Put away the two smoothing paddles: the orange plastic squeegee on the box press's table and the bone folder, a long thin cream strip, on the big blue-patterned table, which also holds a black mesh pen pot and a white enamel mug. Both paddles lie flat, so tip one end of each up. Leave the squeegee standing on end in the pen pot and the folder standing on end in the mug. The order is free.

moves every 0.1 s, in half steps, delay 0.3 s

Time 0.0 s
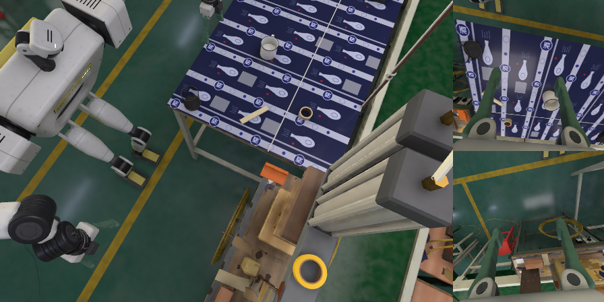C571 R400740252500600500545500590124e327643257 L484751474500600500545500590124e430660521

hold
R500502500
R500506500 L500498500
R500510500e501510498 Le496506499
R500516500e501516498 Le496510499
R500520500e501520498 Le495512496
R500522500e501524498 Le494510495
R500526500e501528496 Le494514495
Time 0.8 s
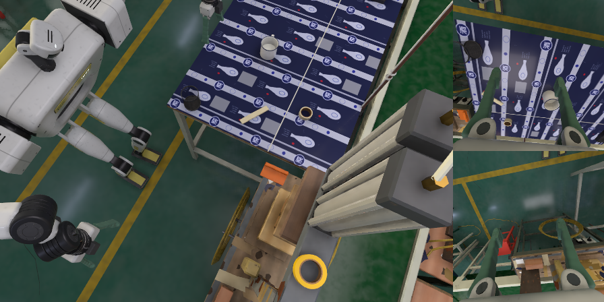C571 R400742252500600500545500590124e328645257 L484751474500600500545500590124e429661520

R500530500e501530496 L500498500e492514494
R500534500e501534496 L500498500e493516492
R500536500e501536496 Le492518491
R500538500e501538496 Le492518491
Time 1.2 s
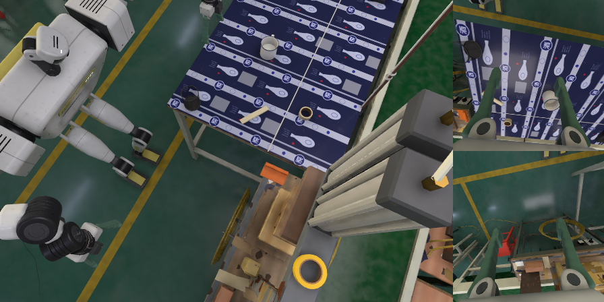C571 R400748252500600500545500590124e328651256 L484751474500600500545500590124e428664519

R500540500e502540494 Le491518488
R500542500e502542494 Le490514487
R500544500e502540494 Le487510484
R500544500e502540494 Le485508480
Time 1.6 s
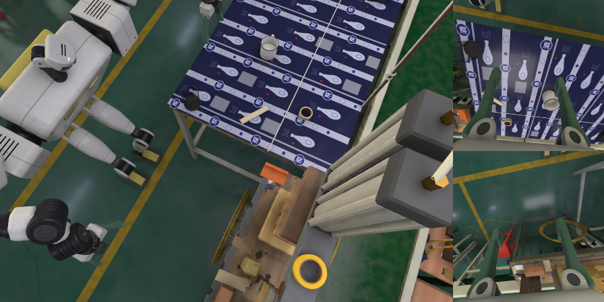C571 R400756252500600500545500590124e328659255 L484751474500600500545500590124e426668518

R498542499e502542494 Le483508479
R500542500e501544493 Le485508478
R500542500e501542493 Le485510478
R500540500e502542494 Le486510476
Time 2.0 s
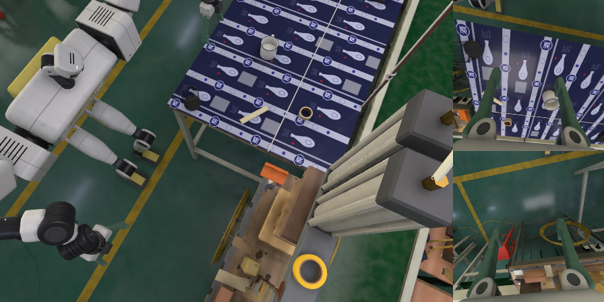C571 R400766252500600500545500590124e328669254 L484751474500600500545500590124e423671514

R500536500e501540496 Le484510475
R500534500e500538497 Le485512473
R500530500e500538497 Le485512473
R500526500e501532496 L500502500e489510476
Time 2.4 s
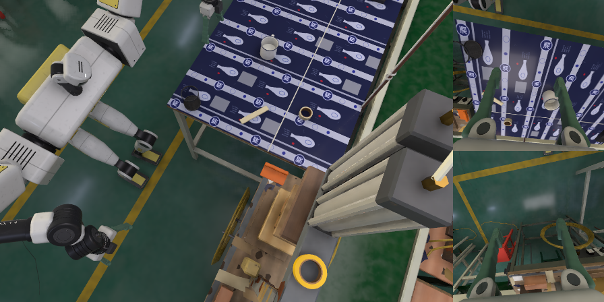C571 R400774252500600500545500589124e328676252 L484751474500600500545500590124e420672510

R500524500e501526496 Le492508481
R500520500e501520498 L500502500e494506485
R500514500e501516498 Le496506486
R500510500e501512498
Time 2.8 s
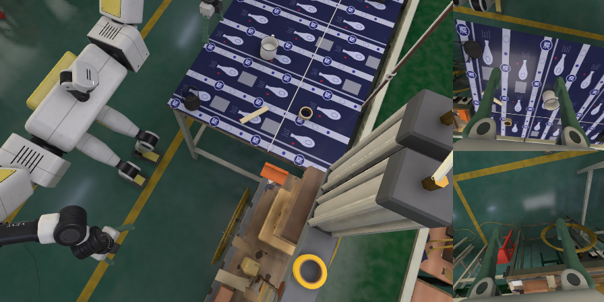C571 R400781252500600500545500590124e328685251 L484751474500600500545500590124e417675504

hold
hold
hold
hold
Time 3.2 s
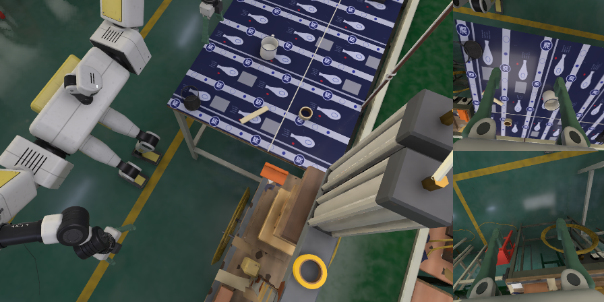C571 R400784252500600500545500590124e328687251 L484751474500600500545500590124e416676502

R500502500500498500500
R500502497501496498500
R502504494501494496500
R502506491502490494500
R502506491502488494500
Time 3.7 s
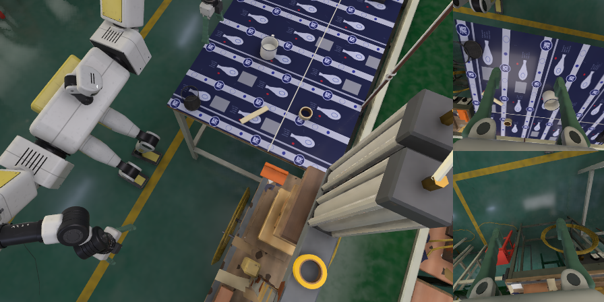C571 R400784252500600500544500590124e328687251 L484751474500600500545500590124e416676502

R503508490503486492500
R504510488503482490500e475512490
R506510487503480487500e470514489
R506510487503478487500e468518485
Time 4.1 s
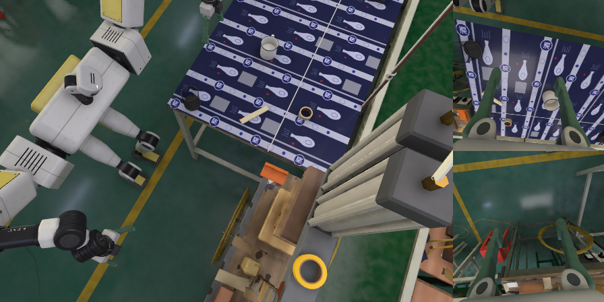C571 R401785251504600502538497593124e325689249 L484751474500600500545500590124e416676502

R507512485501476486500e467522484
R508514483501474483500e465526483
R510514487500472480500e461530482
R513516487499470479500e459534481
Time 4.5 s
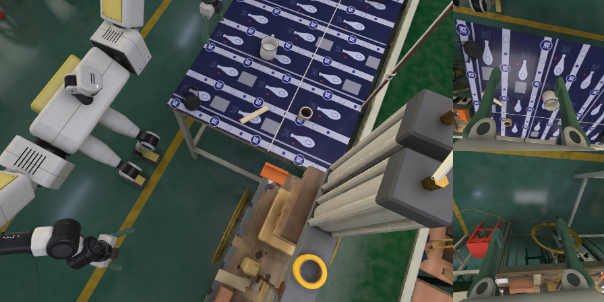C571 R402788248513599506520492598124e317694246 L484751474500600500545500590124e416676502

R513518487497470478500e459538481
R514516488497468475500e458540482
R516516490497466475500e459544481
R519518492494466472500e459550481
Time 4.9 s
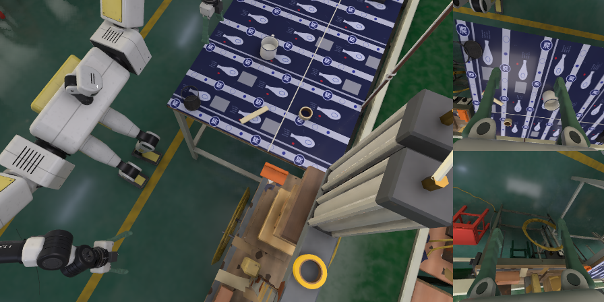C571 R404791244526596510497491600124e309701242 L484751474500600500545500590124e416676502

R521518493492468471500e459554481
R522516497491468470500e461556482
R527514498488468467500e464558484
R529514502486468466500e467566484
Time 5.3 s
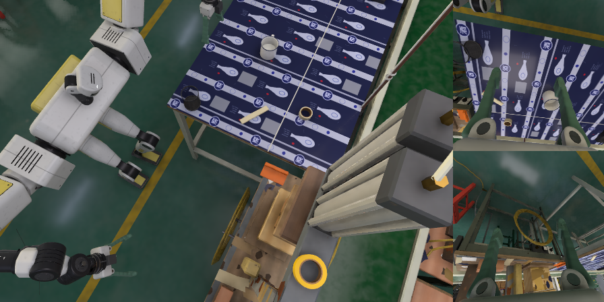C571 R408795243542590516470497595124e301711237 L484751474500600500545500590124e416676502

R529514505484468465500e466568486
R531510506483470464500e470568489
R534508509483474464500e477570490
R537506511481476462500e479570491
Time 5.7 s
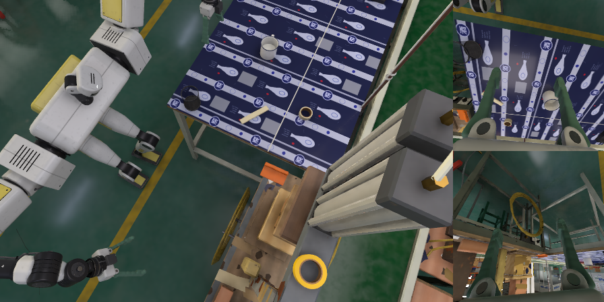C571 R413798242556580520451513586124e295721235 L484751474500600500545500590124e416676502

R537504514479476463500e483574492
R536502516477478464500e488576493
R538500517477482464500
R538496520477484464500
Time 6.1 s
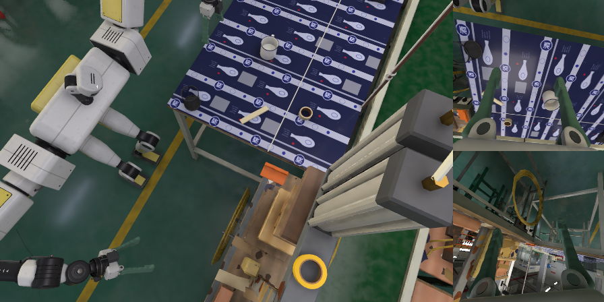C571 R422799245574563524441543568124e289740232 L484751474500600500545500590124e416676502

R538494523479486465500
R539492521478488467500e506572499
R537492521476490469500e507562501
R535488523476494469500e510558503
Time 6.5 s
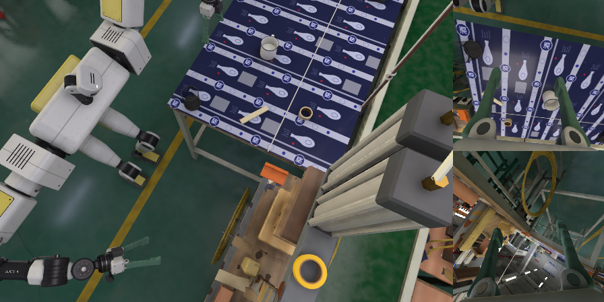C571 R429799248584549525446566552124e288751231 L484751474500600500545500590124e416676502

R533488523478496470500e509556505
R530488524480496474500e515552504
R528486522481496475500e513552506
R528486522481498475500e515550507
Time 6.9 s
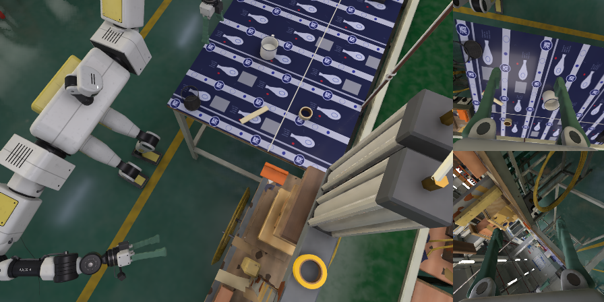C571 R438797254592530525463587533124e290769232 L484751474500600500545500590124e416676502

R525486523482500478500e516544505
R522486520484502482500e516540505
R520488520485500483500e515538507
R518486519487500484500e515532507
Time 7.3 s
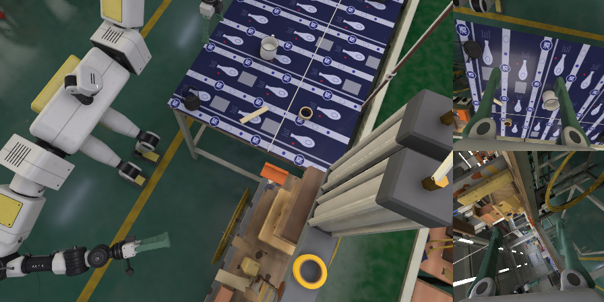C571 R443794258596517524478595520124e293777233 L484751474500600500545500590124e416676502

R516490515490502487500e515528507
R514490514491502488500e513526506
R512492514492502491500
R509494512493502492500
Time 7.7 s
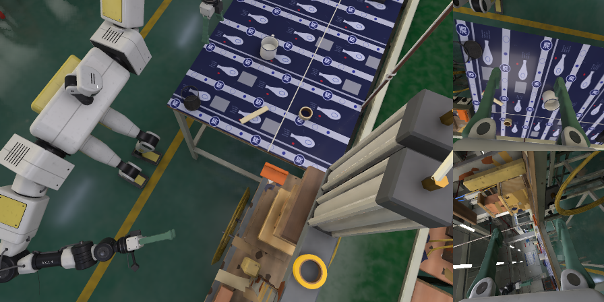C571 R448791263597507522490599508124e296785234 L484751474500600500545500590124e416676502

R507494508495500493500
R505496504495500496500
R503498502
hold
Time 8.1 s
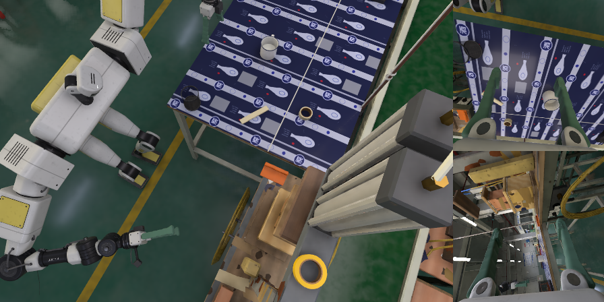C571 R451789266598501520499600502124e300791235 L484751474500600500545500590124e416676502

hold
hold
R503502502500500500491
R508502509500500500483
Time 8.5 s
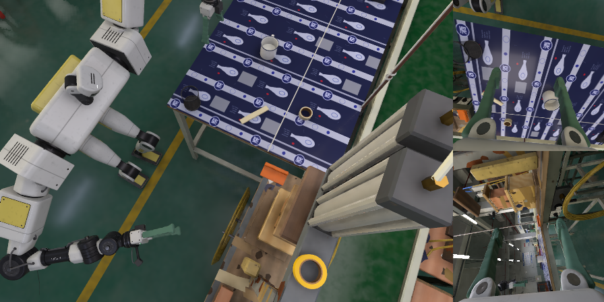C571 R451789266598500520500600500124e300792236 L484751474500600500545500590124e416676502

R515504517
R523506523500500500481
R531510532
R537512540500500500490
R544512547
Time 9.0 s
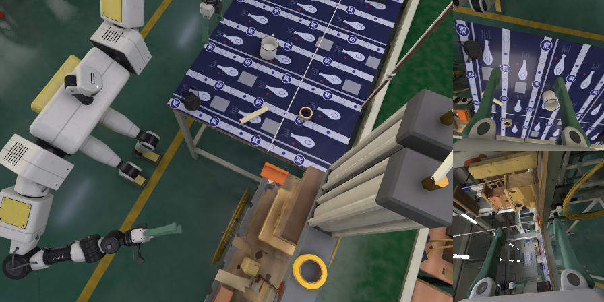C571 R453789268598500520500600500107e302795236 L484751474500600500545500590124e416676502

R549514554500500500490e564550522
R555516559e572550529
R563518562500500500490e578552536
R566518565e581550543
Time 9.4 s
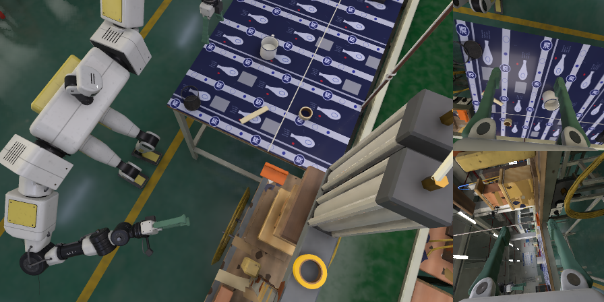C571 R463792278598500520500600500087e316808241 L484751474500600500545500590124e416676502

R567520563500502500490e580546548
R569520565
R569518567500500500489
R569518567
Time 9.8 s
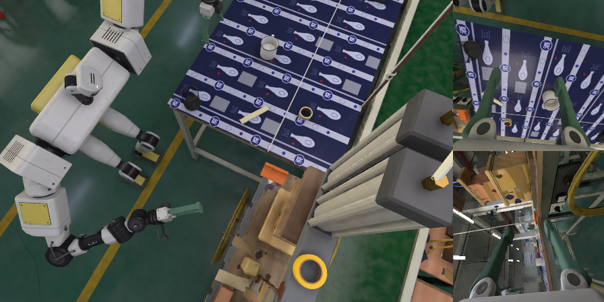C571 R477796292598500520500600500069e334819250 L484751474500600500545500590124e416676502

R570516563500500500490
R567516560
R564514558502500501490
R563512552
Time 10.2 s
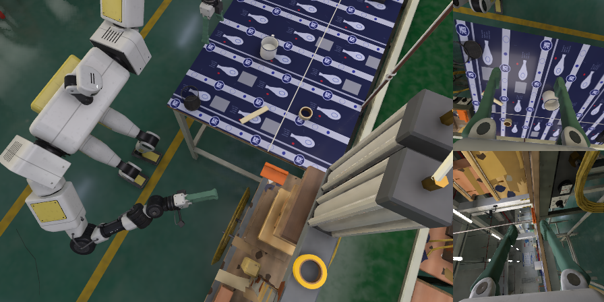C571 R492800307598499520501600500051e351826263 L484751474500600500545500590124e416676502

R560512547499500502490
R555510541
R551508535500502500497
R546506529
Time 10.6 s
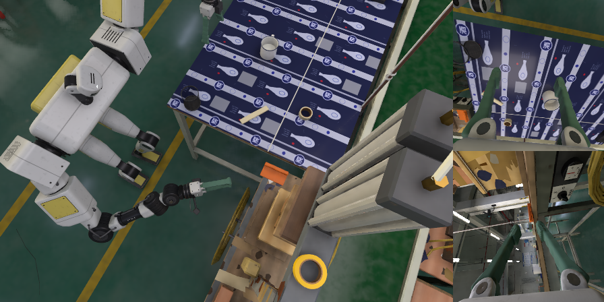C571 R507803319598500521500600500034e365827274 L484751474500600500545500590124e416676502

R543504523
R536504518
R533502516
R529502512
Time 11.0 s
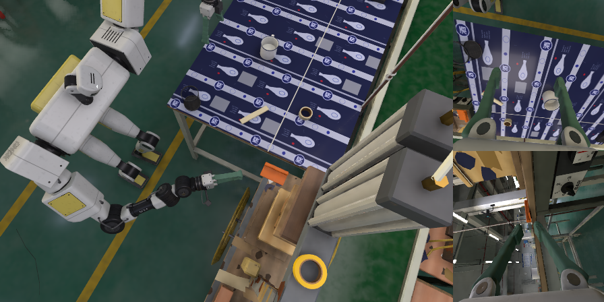C571 R518805327598500520500600500026e374826282 L484751474500600500545500590124e416676502

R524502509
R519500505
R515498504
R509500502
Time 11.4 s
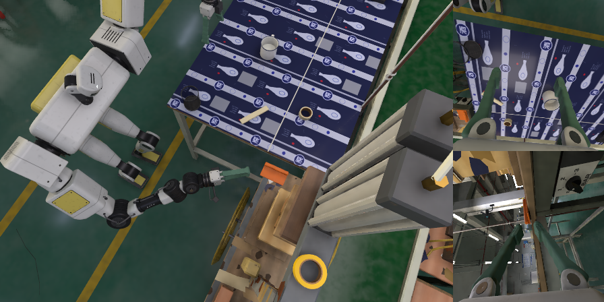C571 R525805330598500520500600500026e380824286 L484751474500600500545500590124e416676502

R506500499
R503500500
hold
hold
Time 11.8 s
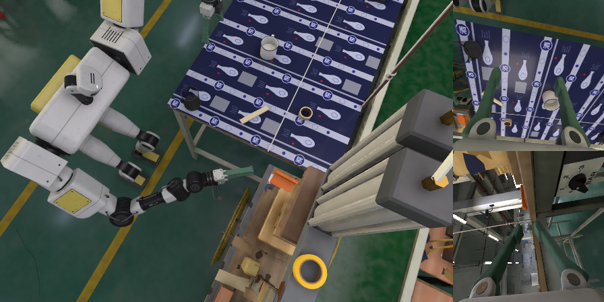C571 R528805331598500520500600500026e382823287 L484751474500600500545500590124e416676502

R496500499
R490500497
R481500495
R472500493
R462500490
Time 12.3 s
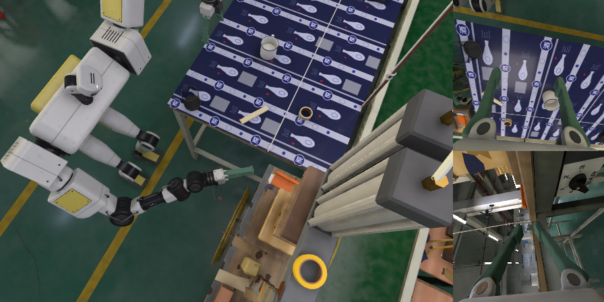C571 R527805331598500520500600500026e381823287 L484751474500600500545500590124e416676502

R456500485
R444500481
R435498476e447512458
R428500471e439510452
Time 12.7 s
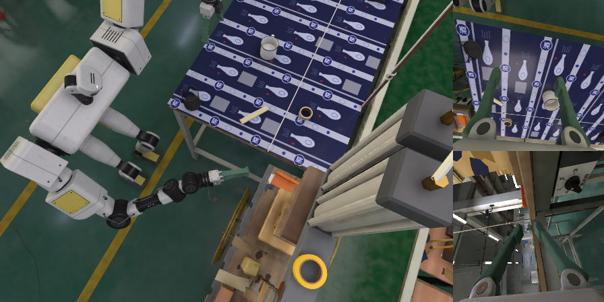C571 R522805329598500520500600500026e377825284 L484751474500600500545500590124e416676502

R423498465e430510453
R415498459e420508452
R409498454
R407498450
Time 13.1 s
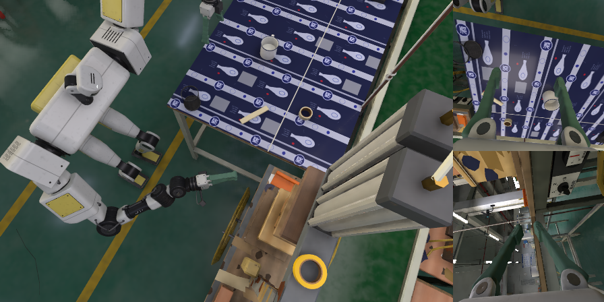C571 R505805323598500520500600500026e361829273 L484751474500600500545500590124e416676502

R408498448
R410498447
R414498447
R422496451
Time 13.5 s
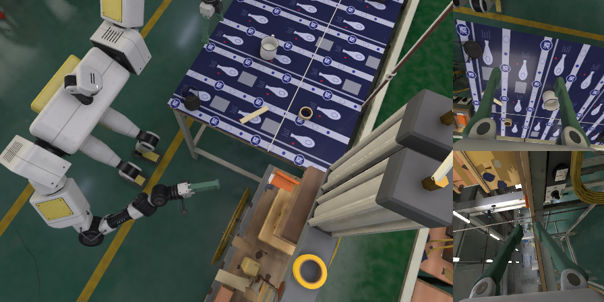C571 R485805313598500520500600500026e341828262 L484751474500600500545500590124e416676502

R430498453
R441498459
R452498467
R467500477
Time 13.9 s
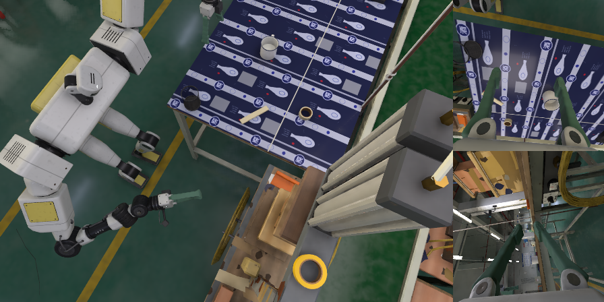C571 R467804301598500520500600500026e321821252 L484751474500600500545500590124e416676502

R480500487
R491500493
hold
hold
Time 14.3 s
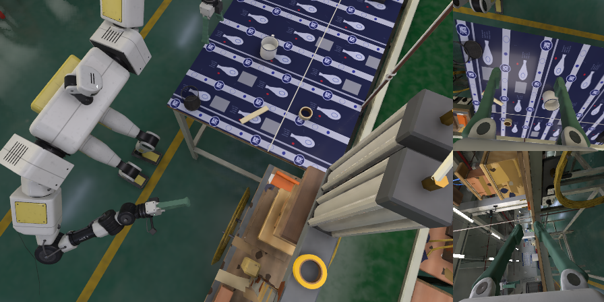C571 R458804295598500520500600500026e312816248 L484751474500600500545500590124e416676502

hold
R500498500 L500502500
R498496499
R498490499e498492503 Le501494506
R500484500e497490508 Le503490510
